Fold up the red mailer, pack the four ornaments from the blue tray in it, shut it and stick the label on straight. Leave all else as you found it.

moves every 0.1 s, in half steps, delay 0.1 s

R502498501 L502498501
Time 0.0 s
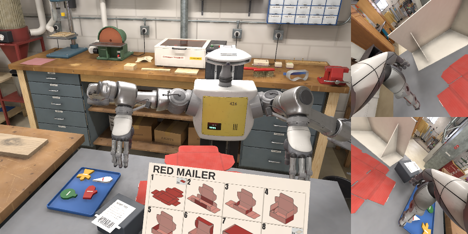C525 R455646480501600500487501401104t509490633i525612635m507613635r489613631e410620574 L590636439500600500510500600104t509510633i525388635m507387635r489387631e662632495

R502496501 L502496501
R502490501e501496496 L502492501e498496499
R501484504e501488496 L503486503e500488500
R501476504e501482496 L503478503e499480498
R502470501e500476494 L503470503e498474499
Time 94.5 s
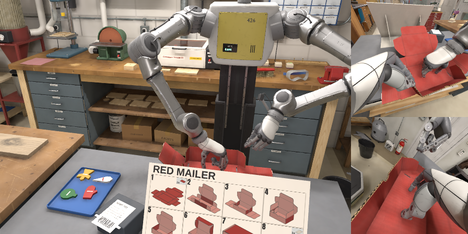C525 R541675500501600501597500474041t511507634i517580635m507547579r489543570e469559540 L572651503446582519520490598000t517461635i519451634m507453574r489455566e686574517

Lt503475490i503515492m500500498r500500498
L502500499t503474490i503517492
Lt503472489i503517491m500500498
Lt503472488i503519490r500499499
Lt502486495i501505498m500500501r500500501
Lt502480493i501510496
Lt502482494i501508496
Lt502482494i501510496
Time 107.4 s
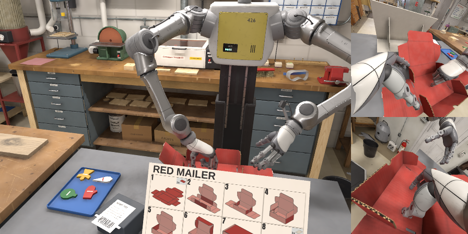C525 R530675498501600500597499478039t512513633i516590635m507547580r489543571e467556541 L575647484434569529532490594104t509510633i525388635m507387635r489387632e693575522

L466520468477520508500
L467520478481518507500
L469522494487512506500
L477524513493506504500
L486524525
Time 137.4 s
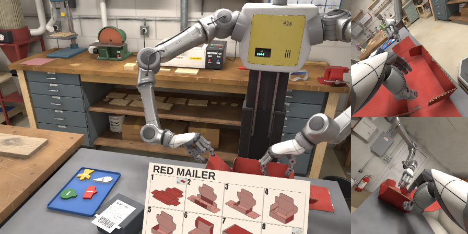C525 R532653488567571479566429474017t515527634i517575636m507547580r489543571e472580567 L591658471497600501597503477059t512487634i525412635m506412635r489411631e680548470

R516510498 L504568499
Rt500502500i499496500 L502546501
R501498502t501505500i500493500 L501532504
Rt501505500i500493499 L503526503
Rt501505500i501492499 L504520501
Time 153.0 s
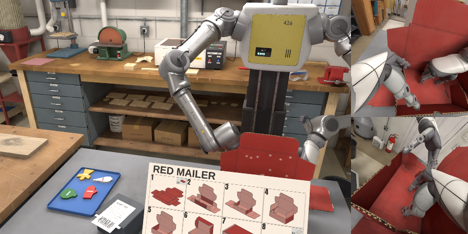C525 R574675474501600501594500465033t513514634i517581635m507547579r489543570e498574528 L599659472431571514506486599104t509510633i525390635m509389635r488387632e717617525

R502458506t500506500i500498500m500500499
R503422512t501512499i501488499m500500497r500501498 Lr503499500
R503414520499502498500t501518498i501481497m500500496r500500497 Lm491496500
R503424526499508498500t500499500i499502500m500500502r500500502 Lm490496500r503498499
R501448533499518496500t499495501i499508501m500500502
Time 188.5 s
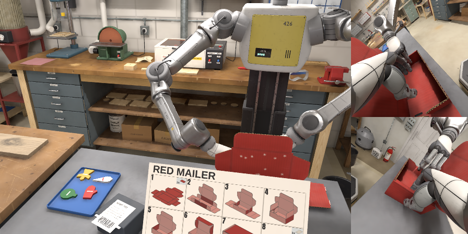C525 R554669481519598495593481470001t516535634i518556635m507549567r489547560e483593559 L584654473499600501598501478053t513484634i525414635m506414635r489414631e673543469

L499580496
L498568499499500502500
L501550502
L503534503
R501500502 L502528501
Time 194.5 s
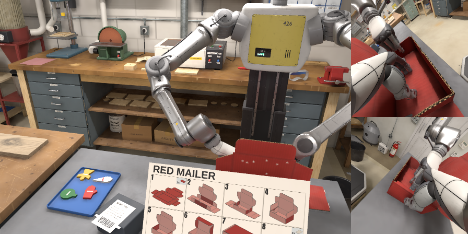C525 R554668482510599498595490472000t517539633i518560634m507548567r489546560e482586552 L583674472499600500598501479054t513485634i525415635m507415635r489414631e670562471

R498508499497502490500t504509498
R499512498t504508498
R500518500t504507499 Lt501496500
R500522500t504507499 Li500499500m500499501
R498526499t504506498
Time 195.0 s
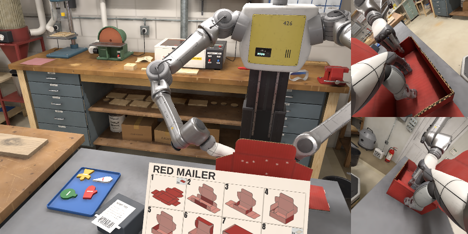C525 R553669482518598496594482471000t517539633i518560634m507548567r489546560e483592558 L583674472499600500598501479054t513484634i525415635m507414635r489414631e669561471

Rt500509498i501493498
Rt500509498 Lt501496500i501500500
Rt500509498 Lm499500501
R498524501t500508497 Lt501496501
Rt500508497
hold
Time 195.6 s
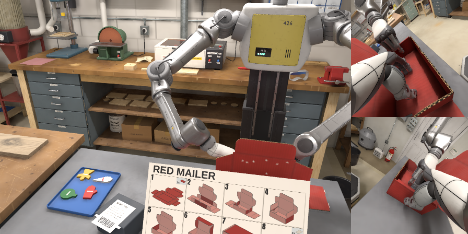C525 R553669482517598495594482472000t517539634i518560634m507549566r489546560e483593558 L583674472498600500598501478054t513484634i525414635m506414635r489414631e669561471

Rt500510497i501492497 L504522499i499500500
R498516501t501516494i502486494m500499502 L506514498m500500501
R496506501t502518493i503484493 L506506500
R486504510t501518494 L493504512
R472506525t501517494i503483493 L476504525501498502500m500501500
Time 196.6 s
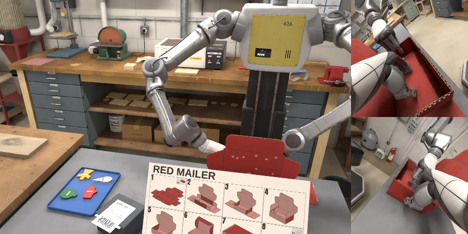C525 R545669490518598496594482472000t517540633i518560634m507549567r489546560e477590566 L575674480498600500598501480052t513482634i525414635m506414636r489414631e668568472

R465510537t501517494 L467502538500498500500
R465510539502498501500t501517494 L465502539t500499500
R463510537t501517494 L463504539t500499500m500499500
R463510539t501517494 L463504537501498502500t500500499
R463510539502498499500t501517494 L465504537t500499500
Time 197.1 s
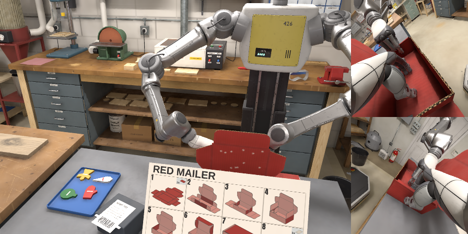C525 R537669497517598496595482474000t517540633i517560634m507549567r489546560e473588575 L566674488499600500598501481052t513483634i525414635m507416635r489414631e663575475

R475510528t501517493 L478504527t500499500m499498500
R490510515t501516493 L493504512
Rt501516493
Rt501516494 Lm500499500
Rt501518493i504481491 L501502504
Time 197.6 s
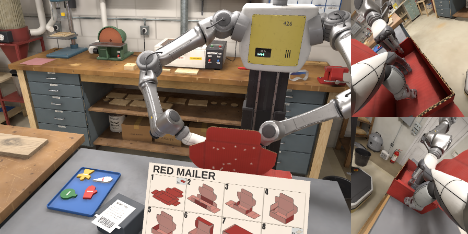C525 R531669503518598496595482475000t517540633i517560634m507549567r489546560e471587580 L560674494499600500598501482054t513484634i524414635m506414635r489414631e660579476

Rt502525490i505475488 L503476503t500499501
Rt502522491i502478489 L505444505
R500508506t501509497i499490496m500500501 L507420504t500501500m500501500
R501508504t500499500i499500500 L508416508i500499500m501500500r500499500e507430479
R503506503i499501500 L528432505504500505500t500503499i500498500m500499500r500498500
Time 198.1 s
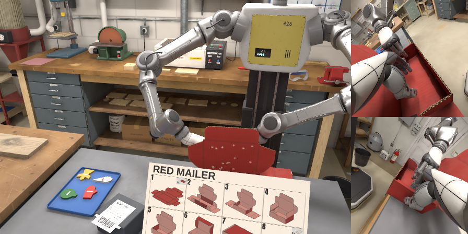C525 R530669503518598496595482475000t517540633i520560635m507549567r489546560e471587580 L561664495498600500598502482053t513483634i524414635m506414635r489414631e663572474

R502506501i500499500 L557454496503500512500t500501500i500499500m500499500r500499500
R502506499501500502500i500499500 L584472495504500515500t499504500i500496500m500496500r500496500
R502502499t500499500i500501500 L601484497505500519500t500501500i500499500m500499500r500499500
R504476499502502506500t499495500i499505500r500500501 L605488496505500519500t499504500i500496500m500496500r500496500
R506442498503504510500t500497500i499503499m500497504r500498504 L603490496505500519500t500501500i500499500m500499500r500499500
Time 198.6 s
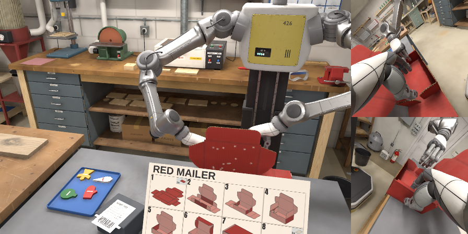C525 R530669503518598496595482475002t517538633i519562635m507549567r489546560e471586580 L577651494487599502597514482060t512487634i525411635m506411635r489410631e687568474

R508424500503504512500t500496500i499504500m500500502 L588500502504500522500t499504500i500496500m500496500r500496500
R513426501503502512500t500497501m500497504r500499505 L573514509505500524500t500501500i500499500m500499500r500499500
R539452491505500509500t499494501i499506501m499499506r500499506 L565522511507500525500t499504500i500496500m500496500r500497500
R571486480504500507500t500497501i499503501r500499506 L561526512505500526500t500501500i500499500m500499500r500499500
R575524477502500508500t499495500i499505500 L559526511505500524500t499504500i500496500m500496500r500496500
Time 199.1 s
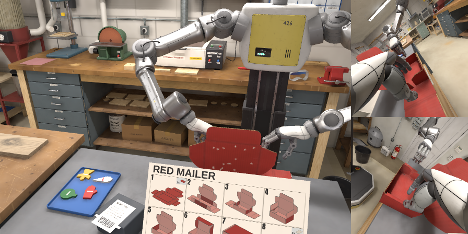C525 R534654502508600498596492472010t515532634i517569635m507546573r489544567e466572575 L598652495466594506592534484067t512490634i525407635m506407635r489407631e716574488

R559550481t500499500i499501500m500500502r500500502 L559526511505500524500t500501500i500499500m500499500r500499500
R539568491501500502500t499497500i499503500m500500502 L555524512505500526500t499504500i500496500m500496500r500496500
R525580501t499494500i500506500m500500502 L552524515505500526500t499507500i500494500m500494500r500494500
R514566504t499491500i500509500m500500503 L534516511502500516500t498509500i500491500m500491500r500491500
R504544505t498490500i500511500 L512508507t498510500i500491500m500490500r500490500
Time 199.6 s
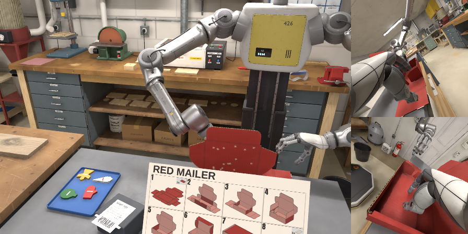C525 R548668497504600500596496472019t515526634i516575636m507546577r489544571e474582563 L612657498446583510582555485078t511496634i525402635m507402635r489401631e731581502

R501530502m500501502 Lt498510499i500490499m500489500r500491500
R500528500 Lt499507499i500494500m500492500r500493500
R499524502i500501500 Li500496500r500495500
hold
Lr500499500
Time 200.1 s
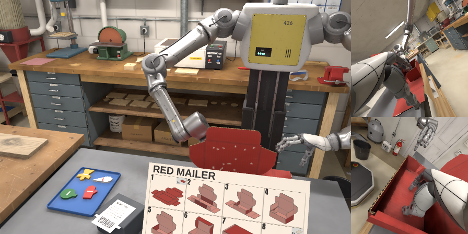C525 R549675498503600500596497471034t513517634i516586636m507547580r489544571e477586562 L614658499444582510581557485104t509510633i525388635m507388635r489388631e731582504

Rt500499501
hold
hold
hold
L496498499
hold
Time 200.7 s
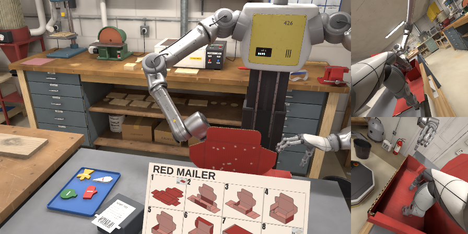C525 R549675497501600500596499471034t513517634i516586636m507547580r489544571e477585562 L614658499444582510581557485104t509510633i525390635m507387635r488387631e731582503

Rt500498501
Ri500499499
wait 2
Ri500501501 Li498498499m499514500r500505501
Rt500498502 Li495498499m498542489r499530498
Li493498499m499559463r499563474
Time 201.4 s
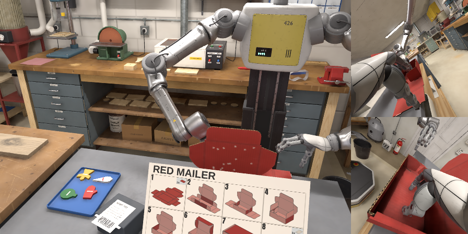C525 R549675497501600500596499471034t513517634i516585635m507547580r489544571e477585562 L614658498444582510581557485103t509510633i524390636m506391635r489388632e731582503

Rt499497502 Li494497499m501545449r500560447
Lm501519461r507531450
Lr501506470
Rt500497500 Lm501501495
Lr500499495
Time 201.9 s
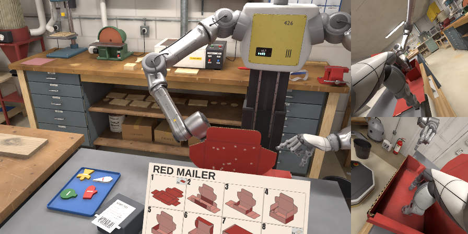C525 R549674497501600500596499471034t513517635i516586636m507547580r489544571e477585561 L614658499444582510581557486073t509510633i516389635m506453581r489457575e731582503

R496524501499498496500 L498502501t501495501i500503501
R498522501501498504500t500496500 L502506499t500493502i500506502
R498522501502496506500 L506510498t500499500i500499500
Rt500499500i499500500 L507510496t500498500i500501500
R495522505501500504500t500502499 L508510498t501495499i500504499
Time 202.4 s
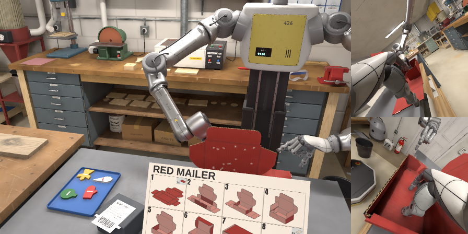C525 R549675497499600501596501473036t512513635i517585635m507547580r489544571e477584559 L615660498444582510581557485067t509506634i516392636m507453580r489456571e731582503

R495522505t500500499 L506510500t502491500i500508500
Rt500506499i500494500m500500499 L506510500t502490500i500507499
Rt501512499i501489500m500500496r500500497 L506508498500498500500t502490500i500507499
Rt501514499i501487499 L506508498t502490500i500508500
Rt500510499i500490499m500500497r500500497 L506510498t502490500i500509500
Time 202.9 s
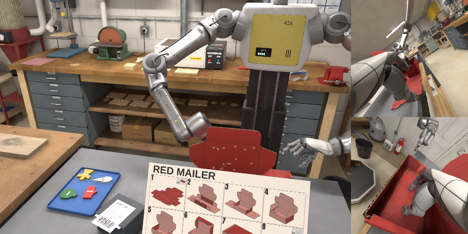C525 R550675497500600501596501473029t514520633i517583635m507547578r489544569e478585560 L617662498443582510581557486046t512492634i516405635m507453580r489456571e731583504

Rt499502500i500495500m500500497r500500497 L504512499t502490500i500510500
Rt499498501i500498501m500500497r500500497 L504510499t502490500i500511500
Rt499496501i500499501m500500497r500500497 L502516499t501492500i500511500
Rt499495501i500500501r500501498 L495530504t501494500i500505500
Rt499494501i500501501r500501500 L490542507t500500501i500504500
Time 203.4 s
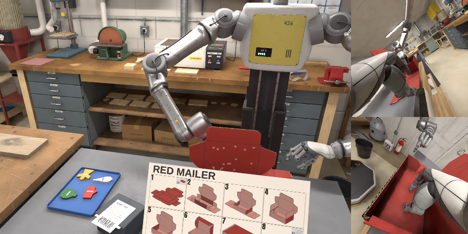C525 R550675497500600501596501473023t514525633i517582635m507547573r489544565e478585559 L618666497443582510581557486025t514478634i516420636m507453580r489456571e731585505

Rm500500502r500500502 L491548505t500499500
Rt499493500m500500503r500500503 L494544502t500495499i500508499m500500499r500500499
Ri500502500m500500503r500500503 L496524501t500498500i499501500m499500500r500501500
Rm500500503 L492506502i500499500
Rr500499502 L478500504t500501500m500500501
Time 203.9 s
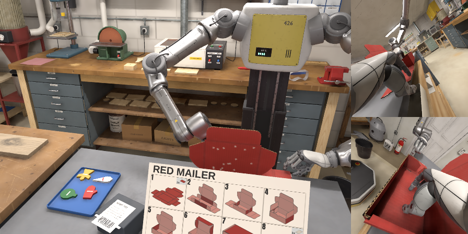C525 R550675497500600501596501473029t514520634i517583635m507547575r489544567e478585560 L617676498443582510580558486017t515473634i516427635m507453580r489456571e726592506

Rm500500502 L464498506i500499500
Rt499496501 L460494507
Rr500500501 L468482505
Rm500500501 L483458499
L490438493
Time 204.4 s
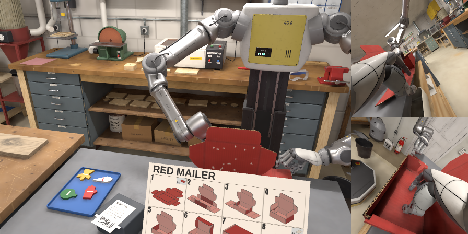C525 R550675497499600501596501473029t514521634i517584634m507547578r489543569e478585559 L609675499443582510581557486020t514475634i517424635m507453581r489457571e723595505

L482434486
L471438485
L465440485
L459442487
Rr500500501 L454444490
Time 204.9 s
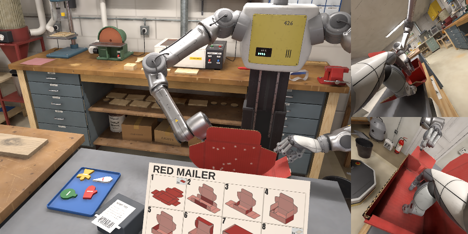C525 R550675497499600501596502473029t514521634i517584634m507547579r489543570e478584559 L602656495444582510581557486021t514476634i517424635m507453581r489457571e724587500

L448448494
L444458499
L438468501t501498500
L431474499
L429482499
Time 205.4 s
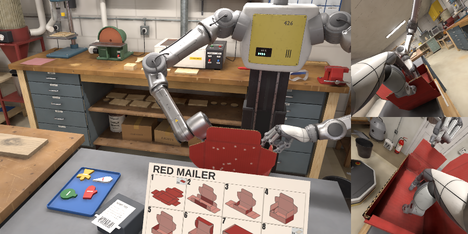C525 R550675497499600501596502473029t514521634i517584634m507547579r489543571e478584559 L589646494444582510581557486021t514476634i517424635m507453581r489457571e717585494

L426490502
L435496506t501498500
L466498503
L506498498
L549498488
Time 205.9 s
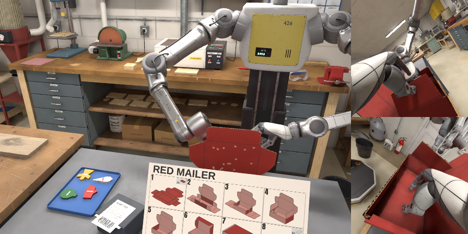C525 R550675497499600501596502473028t514521634i517584634m507547579r489543571e478584559 L573643494444582510581557486021t514476634i517424635m507453581r489457571e705590490

L578504480t501497500
L585516478
L583526479t500499500
L583528479
L574524481501500498500t500503500i500498500
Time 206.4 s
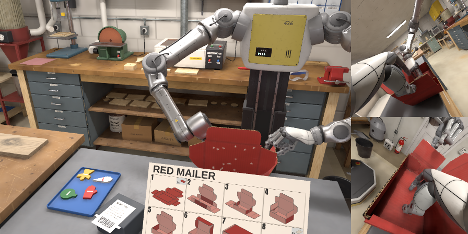C525 R550675497499600501596502473029t514521634i517584634m507547579r489543571e478584559 L592646490443582510581558486018t515473634i517424635m507453581r489457571e718582493

L551514488500500494500t499507500i500495500
L536516494499500488500t500503500i500499500
L534528501497498480500t499504500i499497500
L538542502497496474500t500502500i500499500
L542552503496496470500t500504500i500496500
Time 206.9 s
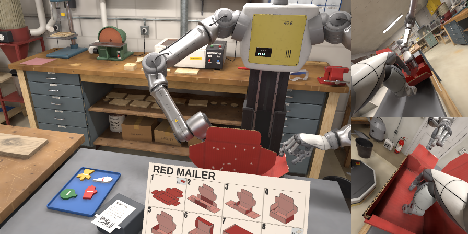C525 R550675497499600501596502473029t514521634i517584634m507547579r489543571e478584559 L608654487452588508587548487025t514478634i516420635m507453581r489457571e725576495

L540546501497496474500
L521524502498498486500
L504506501498500494500
hold
hold
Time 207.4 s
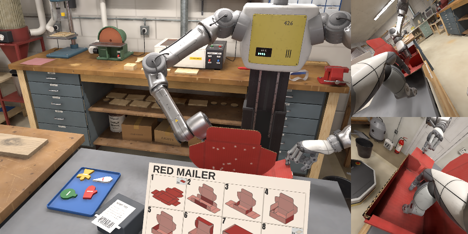C525 R550675497499600501596502473029t514521634i517584634m507547579r489543571e478584559 L616662487466594505593535488030t513481634i516417635m507453581r489457571e725573494

L510500499
L524504497
L531506498
L529504498
L516502500
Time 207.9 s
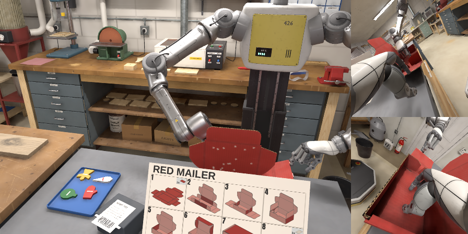C525 R550675497499600501596502473029t514521634i517584634m507547579r489543571e478584559 L621663486466594505593534488030t513481634i516417635m507453581r489457571e727571495

hold
hold
L498520499499504488500t500501500i500499500
L497538497497508480500t500503500i500497500
L476524496
